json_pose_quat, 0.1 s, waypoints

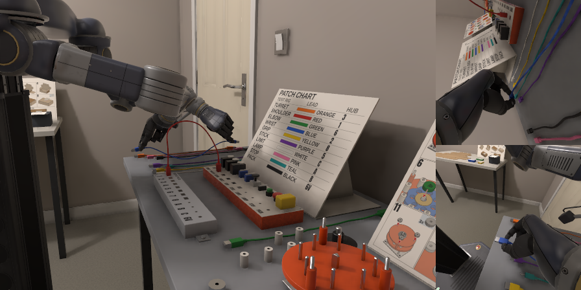R 240 157 72, -49 -13 -86, -28 96 1, 2, tips 15 36 124, 16 61 125, 7 45 65, -10 42 58, -21 41 53. L 535 264 70, 67 27 -70, -38 93 0, 1, tips 15 -35 124, 16 -58 125, 7 -44 63, -10 -41 57, -22 -41 51. Base. Camera 478 -902 316, 1 97 -22, 100 -1 0
{"right": {"position": [0.240, 0.157, 0.072], "rotation": [0.259, 0.137, -0.956, 0.032], "gripper": 0.002, "thumb": [0.015, 0.036, 0.124], "index": [0.016, 0.061, 0.125], "middle": [0.007, 0.045, 0.065], "ring": [-0.010, 0.042, 0.058], "little": [-0.021, 0.041, 0.053]}, "left": {"position": [0.535, 0.264, 0.070], "rotation": [0.383, -0.177, 0.904, 0.075], "gripper": 0.001, "thumb": [0.015, -0.035, 0.124], "index": [0.016, -0.058, 0.125], "middle": [0.007, -0.044, 0.063], "ring": [-0.010, -0.041, 0.057], "little": [-0.022, -0.041, 0.051]}, "base": [0.000, 0.000, 0.000]}

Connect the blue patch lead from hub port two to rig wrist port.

{"right": {"position": [0.251, 0.136, 0.104], "rotation": [0.188, 0.148, -0.971, 0.024], "gripper": 0.001, "thumb": [0.016, 0.042, 0.122], "index": [0.017, 0.055, 0.124], "ring": [-0.011, 0.042, 0.058], "little": [-0.021, 0.040, 0.053]}, "left": {"position": [0.534, 0.238, 0.105], "rotation": [0.314, -0.177, 0.931, 0.062], "gripper": 0.000, "thumb": [0.017, -0.047, 0.120], "index": [0.018, -0.045, 0.120], "middle": [0.007, -0.045, 0.062], "ring": [-0.010, -0.043, 0.056], "little": [-0.021, -0.041, 0.051]}}
